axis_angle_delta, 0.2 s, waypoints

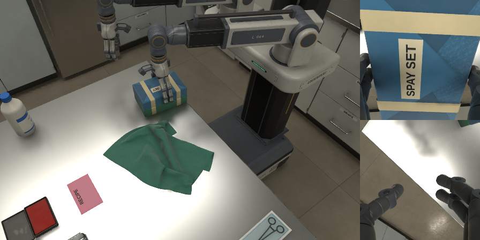R 618 -247 1032, 0 0 -100, 65 76 0, 45, tips 0 -32 146, 12 30 147, -12 30 147. L 532 -36 951, 0 0 -100, -14 -99 0, 126, tips 0 74 146, 12 -73 146, -12 -73 147. Camera 963 734 1810, -36 -53 -77, -82 57 0

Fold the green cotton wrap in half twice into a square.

right position: 0.0 0.0 0.0; gripper: 4.5; thumb: 0.0 0.0 0.0; index: 0.0 0.0 0.0; middle: 0.0 0.0 0.0
left position: 0.1 0.0 0.5; thumb: 0.0 0.0 0.0; index: 0.0 -0.1 0.0; middle: 0.0 0.0 0.0
